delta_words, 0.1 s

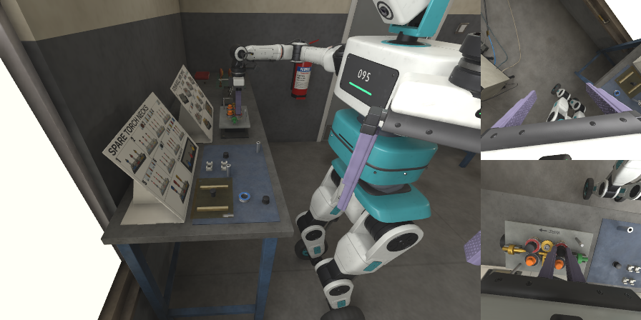R -7 429 1007, 0 100 0, 5 0 -100, 22. L 205 219 173, 0 100 0, -84 0 55, 128. Base. Camera 542, 0 59 81, 100 -1 0

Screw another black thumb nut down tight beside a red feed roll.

R down 1 cw 6 close 8 L tipaway 0 B500500500
